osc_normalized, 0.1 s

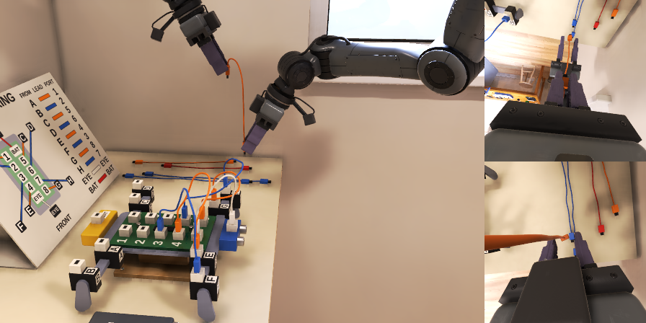R 369 147 108, -2 50 -87, 100 3 -1, 34. L 363 211 293, 0 -50 -86, 100 0 0, 13. Base. Camera -685 35 504, 92 11 -38, 12 -99 0

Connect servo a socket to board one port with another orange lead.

[-0.002, 0.003, 0.000, 0.000, 0.000, 0.000, 0.38, 0.000, 0.000, 0.000, 0.000, 0.000, 0.000, 1.00, 0.000, 0.000, 0.000]
